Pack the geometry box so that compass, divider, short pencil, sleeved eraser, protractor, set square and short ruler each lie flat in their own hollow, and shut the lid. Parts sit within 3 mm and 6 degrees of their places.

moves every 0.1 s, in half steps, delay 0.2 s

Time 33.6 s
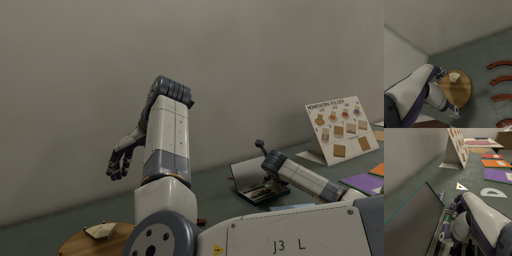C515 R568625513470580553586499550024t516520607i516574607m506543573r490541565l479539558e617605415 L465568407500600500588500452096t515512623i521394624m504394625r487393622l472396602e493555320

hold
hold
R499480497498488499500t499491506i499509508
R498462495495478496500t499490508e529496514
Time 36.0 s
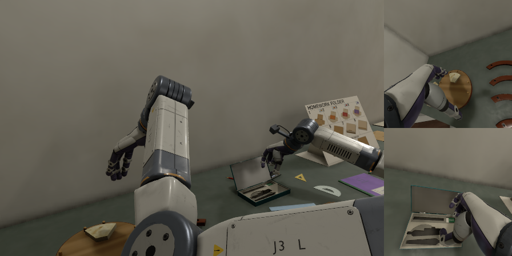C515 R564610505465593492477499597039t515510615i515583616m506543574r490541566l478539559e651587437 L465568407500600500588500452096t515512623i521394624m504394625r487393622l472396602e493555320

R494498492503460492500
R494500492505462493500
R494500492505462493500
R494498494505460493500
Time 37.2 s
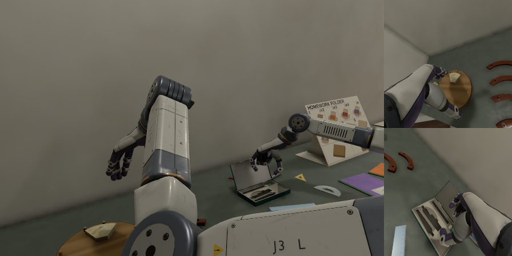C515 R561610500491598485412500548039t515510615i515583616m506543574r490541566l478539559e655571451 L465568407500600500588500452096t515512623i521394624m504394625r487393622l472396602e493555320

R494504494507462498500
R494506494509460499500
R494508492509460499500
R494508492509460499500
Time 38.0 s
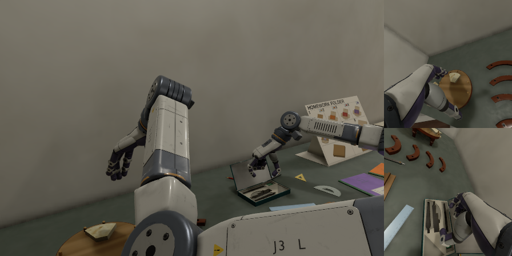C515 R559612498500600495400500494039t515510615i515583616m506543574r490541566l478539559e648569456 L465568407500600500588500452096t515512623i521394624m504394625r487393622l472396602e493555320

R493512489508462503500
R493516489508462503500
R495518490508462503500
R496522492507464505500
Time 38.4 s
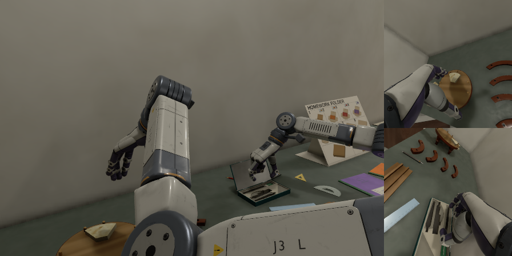C515 R558614496499600501406500467039t515510615i515583616m506543574r490541566l478539559e644569457 L465568407500600500588500452096t515512623i521394624m504394625r487393622l472396602e493555320

R496530494505468504500
R495534496505474504500
R496524499504486501500
hold
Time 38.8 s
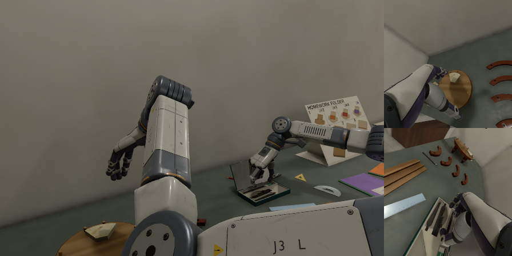C515 R557619494496600505416499445039t515510615i515583616m506543574r490541566l478539559e640571457 L465568407500600500588500452096t515512623i521394624m504394625r487393622l472396602e493555320

hold
R501500498500500500500
hold
R500508500
R500520500
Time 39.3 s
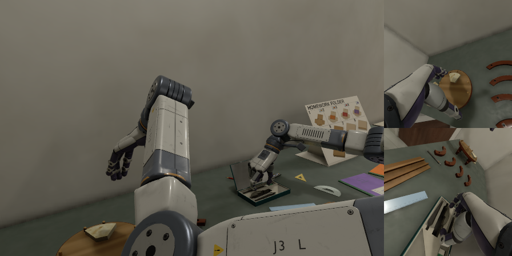C515 R556621494496600506418500442039t515510615i515583616m506543574r490541566l478539559e638572457 L465568407500600500588500452096t515512623i521394624m504394625r487393622l472396602e493555320

R502528501
R502528501
R502526501500502500500
R500524500
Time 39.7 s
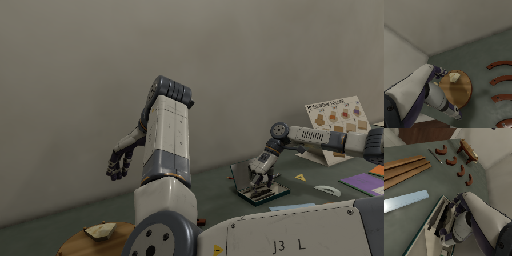C515 R557625494496600506418500442039t515510615i515583616m506543574r490541566l478539559e638573456 L465568407500600500588500452096t515512623i521394624m504394625r487393622l472396602e493555320

R499518502
hold
Rt501499500
hold
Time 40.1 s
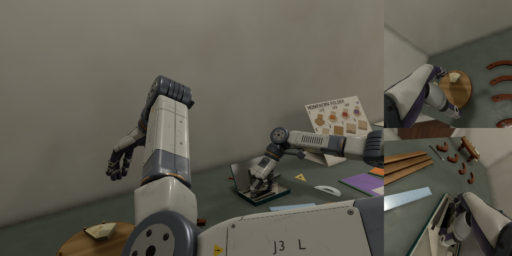C515 R557629494496600506418500443038t514511615i515583616m506543574r490541566l478539559e637575455 L465568407500600500588500452096t515512623i521394624m504394625r487393622l472396602e493555320

R502504501
hold
Rt500498500
R500502500
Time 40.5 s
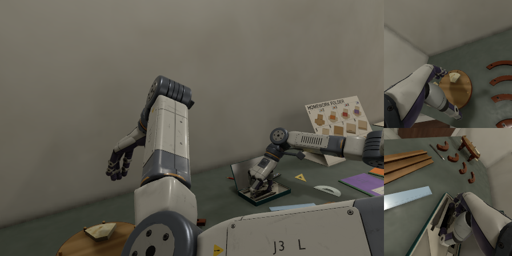C515 R557629494496600506418500443038t515511614i515583616m506543574r490541566l478539559e637575455 L465568407500600500588500452096t515512623i521394624m504394625r487393622l472396602e493555320

R491504497497510501500
R479506493497520501500t501498500
R464506487499520502500i500501500
R451506483500514500500i499503500
R440506479500510500500
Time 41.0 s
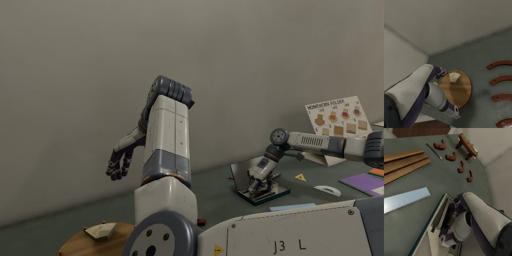C515 R555630494496600505415499448038t515510614i515581615m506543574r490541566l478539559e637576455 L465568407500600500588500452096t515512623i521394624m504394625r487393622l472396602e493555320

R435506475500510500500i499504500
R435506475500510500500i500505501
R433506474500510500500i500506501
R433506474500510500500
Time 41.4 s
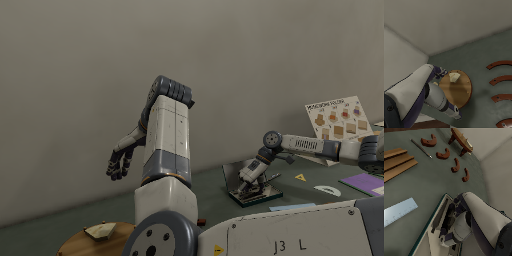C515 R544630490496600506410499455038t515509614i515580615m506543574r490541566l478539559e632578454 L465568407500600500588500452096t515512623i521394624m504394625r487393622l472396602e493555320

R433506472501510498500i500507501
R433508472501510498500t500499500
R433508474500510500500i500507501
R436508478500508500500i500507500
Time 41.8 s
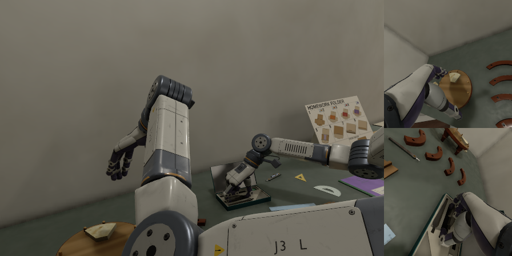C515 R532630485496600506408499462037t515510614i515581615m506543574r490541566l478539559e623581452 L465568407500600500588500452096t515512623i521394624m504394625r487393622l472396602e493555320

R440508479500508500500i500508500
R446508479500508500500
R454506480500508500500
R471506486t500498500
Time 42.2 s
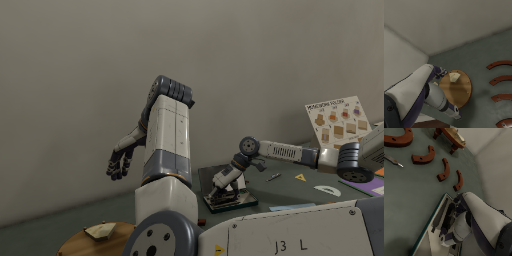C515 R519630481497600506405499467037t515511614i515582615m506543574r490541566l478539559e614582451 L465568407500600500588500452096t515512623i521394624m504394625r487393622l472396602e493555320

Ri499508500
Rt500497500
Ri499508501
hold
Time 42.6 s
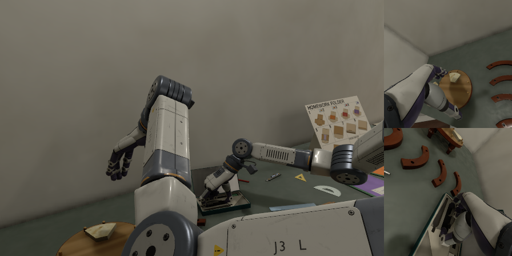C515 R513630479497600507404499471037t515511614i515583615m506543574r490541566l478539559e610583450 L465568407500600500588500452096t515512623i521394624m504394625r487393622l472396602e493555320

R498500499t501509493i501490493
R498488499t502511493i502488493
R502472488496498499500i502488493
R509458463491494497500t501506498i501492498
R517460434485490495500t501508499i500494499
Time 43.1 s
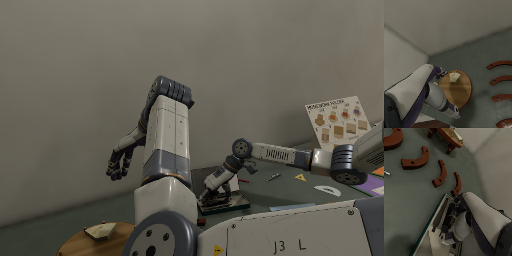C515 R513629478497600507404499471026t516519609i516576610m506543574r490541566l478539559e610583450 L465568407500600500588500452096t515512623i521394624m504394625r487393622l472396602e493555320

R522472412481488493500i500495500
R527484404480486491500t500501499i500498499
R531490401480484491500t500502498i501491497m500500498r500500498l501500498
R532496403478484490500t501500500i500498500m500500501r500499500l501500500
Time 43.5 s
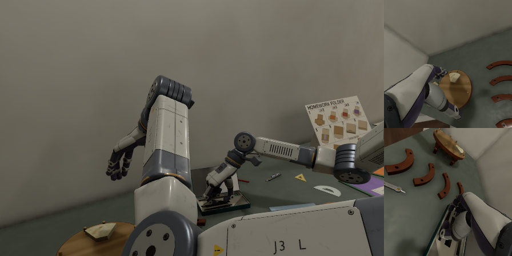C515 R516622466500600498406499465013t517528607i517567608m506543574r490541566l478539559e613583450 L465568407500600500588500452096t515512623i521394624m504394625r487393622l472396602e493555320

R532504403478486490500t500499500m500500501
R528508408480486491500t501506499i501496499m500500499r500500499l500500499
R526512414482486490500t500501500i500501500m500501500r500500501l500500501
R523516428484488490500i500501501
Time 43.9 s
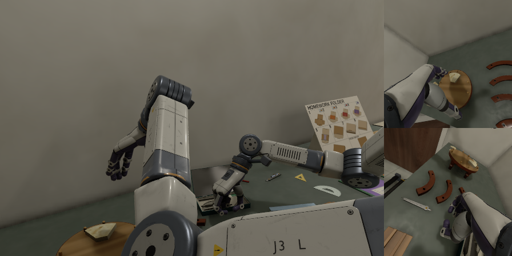C515 R523621446507599484410500456010t518528606i518564607m506543574r490540566l479539559e617586447 L465568407500600500588500452096t515512623i521394624m504394625r487393622l472396602e493555320

R519522439487492493500t500498501m500500501r500500501
R515522457491494495500
R508512477
hold
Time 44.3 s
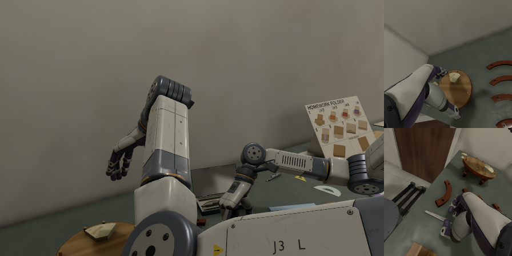C515 R528624431515596475414500449009t518530606i518564608m506544574r490540566l479539560e619589444 L465568407500600500588500452096t515512623i521394624m504394625r487393622l472396602e493555320

hold
hold
R499516502
R500530500500502500500
R501536498
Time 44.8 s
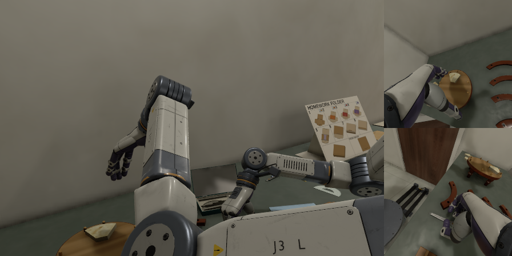C515 R529625428516595473415500447009t518530606i518564608m506544574r490540566l479539560e620590443 L465568407500600500588500452096t515512623i521394624m504394625r487393622l472396602e493555320

R500530500
R502520501
R502512501
R500506500
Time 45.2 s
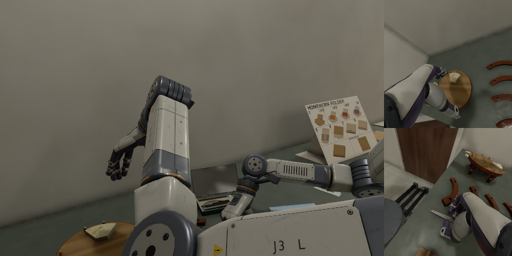C515 R529631428516595473414500448009t518530606i518564608m506544574r490540566l479539560e620591441 L465568407500600500588500452096t515512623i521394624m504394625r487393622l472396602e493555320

hold
hold
Rt500505500i500495500
R501502498
Ri501495500
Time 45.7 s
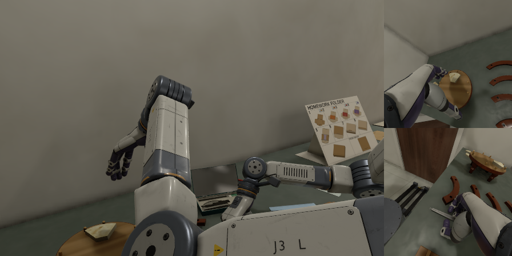C515 R529633428516595473414500448009t518529606i518564608m506544574r490540566l479539560e620592441 L465568407500600500588500452096t515512623i521394624m504394625r487393622l472396602e493555320

Ri501495500
R500504500t500501500i501495500
Rt500502500i500495500
Rt500498500i500499500
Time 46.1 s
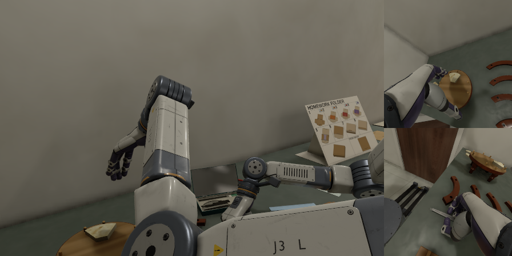C515 R529633427516595473414500448002t518534606i519558608m506543574r490540566l479539560e620592441 L465568407500600500588500452096t515512623i521394624m504394625r487393622l472396602e493555320

Rt500500499i500499499m500500499r500500498l500500498
Rt500501499m500500497r500500497
Rt500503499i500498499r500500497l501500497
Rm500500497r500500497l501501498
Rm500500497r500501498l501501498
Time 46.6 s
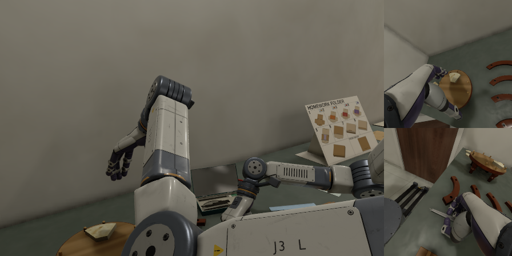C515 R529633427516595473414500448001t518534606i519556607m506544573r490540565l478539558e620592441 L465568407500600500588500452096t515512623i521394624m504394625r487393622l472396602e493555320

Rt500501500r500501498
hold
R500496500
R502490501
R500476506500508500500
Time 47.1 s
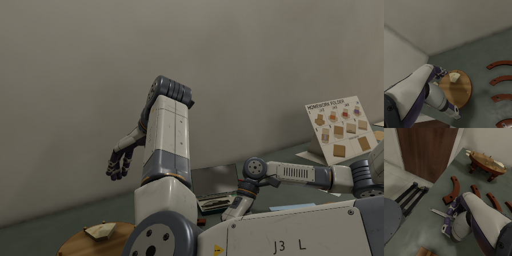C515 R529633427516595473414500448000t518535606i519556607m507544569r490541561l479540556e620592441 L465568407500600500588500452096t515512623i521394624m504394625r487393622l472396602e493555320

R497462516500520500500t500502499i501497499l500500499
R496460524500530500500
R493470532500536500500t500503499
R493482533500540500500i500498499
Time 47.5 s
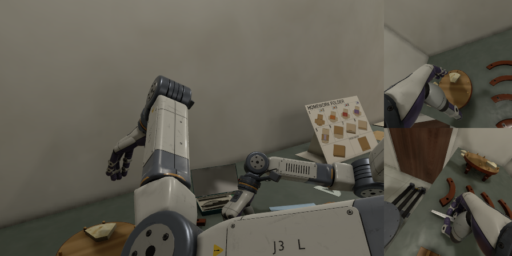C515 R528628429514595472410500456000t518534606i519555608m507544569r490541561l479540555e622591442 L465568407500600500588500452096t515512623i521394624m504394625r487393622l472396602e493555320

R491488533500540500500
R491492533500540500500
R491492533500540500500
R493492533500540500500
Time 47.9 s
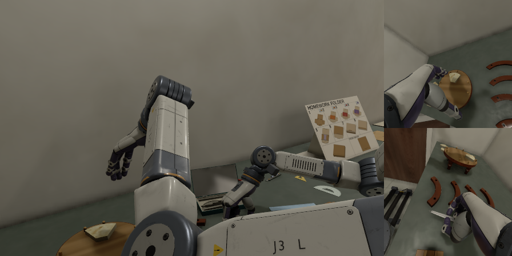C515 R527624436506595469402500482000t518535606i519555608m507544569r490541561l479540555e626591442 L465568407500600500588500452096t515512623i521394624m504394625r487393622l472396602e493555320

R492490535500542500500
R492492535500542500500
R490494535502540501500
R491496533502540501500
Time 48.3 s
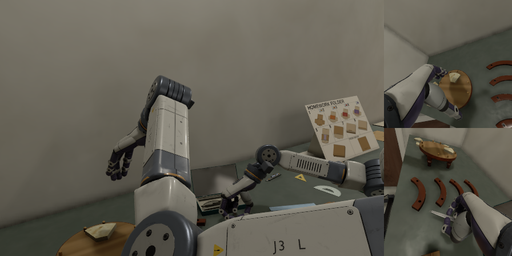C515 R525622443497595469401500510000t518535606i519555608m507544569r490541561l479540555e629591440 L465568407500600500588500452096t515512623i521394624m504394625r487393622l472396602e493555320

R491498533500540500500
R491498533500540500500
R490496535500540500500e488520475
R491498533502540501500
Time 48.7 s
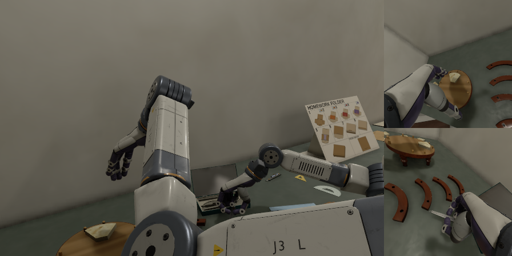C515 R523621450488595471407500538000t518535606i519555608m507544569r490541561l479540555e630593438 L465568407500600500588500452096t515512623i521394624m504394625r487393622l472396602e493555320

R491500531502540501500
R491500533501540498500
R491502533501540498500
R490504535500540500500
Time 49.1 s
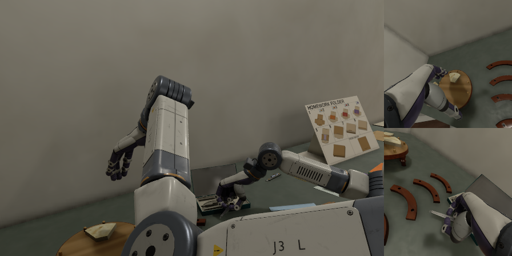C515 R521621457480595476421499562000t518535606i519555608m507544569r490541561l479540555e627597432 L465568407500600500588500452096t515512623i521394624m504394625r487393622l472396602e493555320

R492504535500540500500
R492504535500540500500
R491504531503540499500
R490508528503540499500
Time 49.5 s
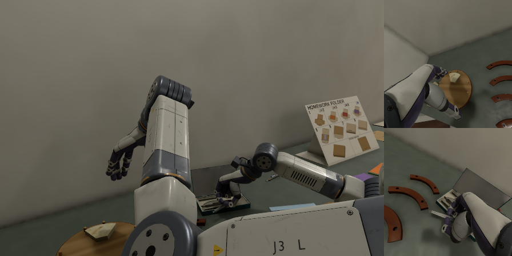C515 R519622464474595481442500581000t518535606i519555608m507544569r490541561l479540555e622600428 L465568407500600500588500452096t515512623i521394624m504394625r487393622l472396602e493555320

R488508530502540501500
R490512528500536500500
R494518523500530500500
R497518516501522498500
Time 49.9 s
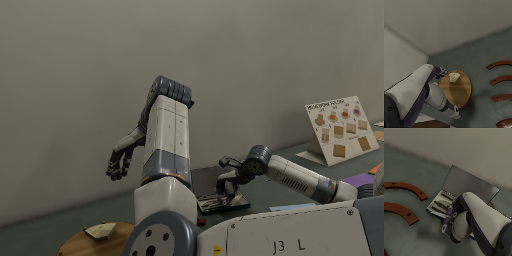C515 R516623470470595490466500594000t518535606i519555608m507544569r490541561l479540555e614602423 L465568407500600500588500452096t515512623i521394624m504394625r487393622l472396602e493555320

hold
hold
hold
R499504502500502500500
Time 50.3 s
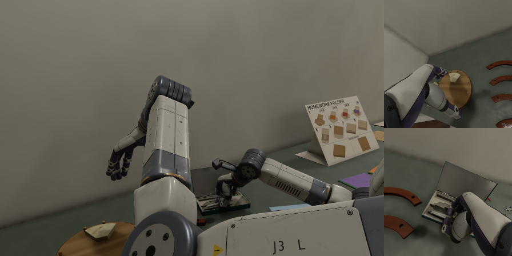C515 R516626473470595494478500598000t518535606i519555608m507544569r490541561l479540555e609603420 L465568407500600500588500452096t515512623i521394624m504394625r487393622l472396602e493555320

R499510502500504500500
R500512500
R501512498
R500510500
R500508500
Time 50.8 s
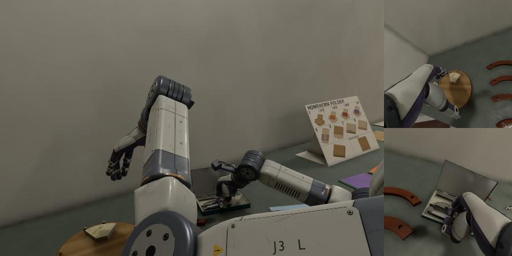C515 R516627474470595494480500598000t518535606i519555608m507544569r490541561l479540555e609603419 L465568407500600500588500452096t515512623i521394624m504394625r487393622l472396602e493555320

hold
hold
hold
Rt500501499i500499499
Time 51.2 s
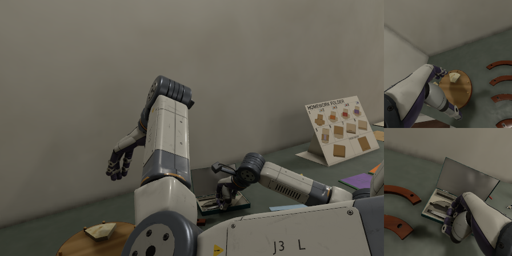C515 R516629473470595494480500598000t518535606i519555608m507544569r490541561l479540555e609603419 L465568407500600500588500452096t515512623i521394624m504394625r487393622l472396602e493555320

Rt499500500i500499500
Rt500498500i500502500
Rt500495501i499504500
Rt501496500i500504500
hold
Ri500501500
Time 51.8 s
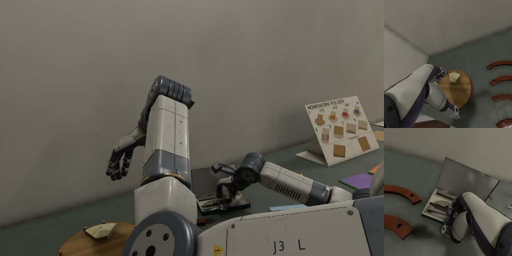C515 R516629473470595494480500598002t517533606i519557608m507544569r490541561l479540555e609603419 L465568407500600500588500452096t515512623i521394624m504394625r487393622l472396602e493555320

Rt500499500
R500496500
R502488501
R502480501
R499476502t500502500i500502500m500500502r500500502l500500502
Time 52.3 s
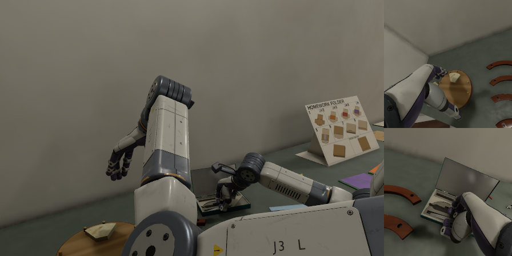C515 R516629473470595494480500598006t518530606i518559608m506544569r490541561l479540555e609603419 L465568407500600500588500452096t515512623i521394624m504394625r487393622l472396602e493555320

R497480501l500499502
Rm500500504r500499503l500499503
Rm500500504r500500502l501499503
Rr500500502l500500502
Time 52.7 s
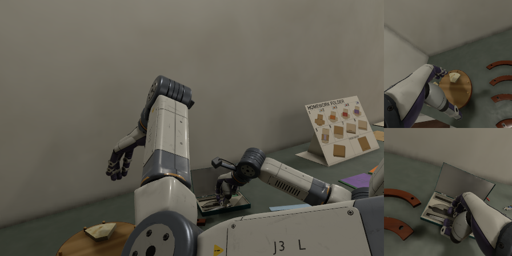C515 R516624474470595494480500598006t518532606i518561608m506543570r490541562l478540556e609603420 L465568407500600500588500452096t515512623i521394624m504394625r487393622l472396602e493555320

Rr500500502l500500502
R501498496
R508488482499500496500
R514476465498500489500
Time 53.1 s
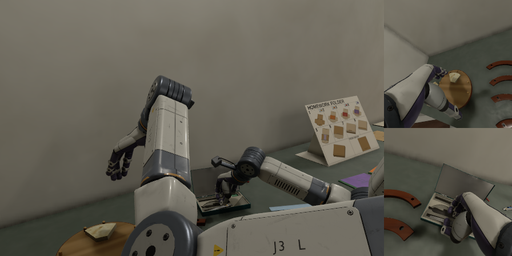C515 R516624474470595494480500598005t518532606i518561608m507543574r490540565l478539559e608603420 L465568407500600500588500452096t515512623i521394624m504394625r487393622l472396602e493555320

R518474449497500484500
R518482443495500483500
R517500446495500485500
R515512458496500488500
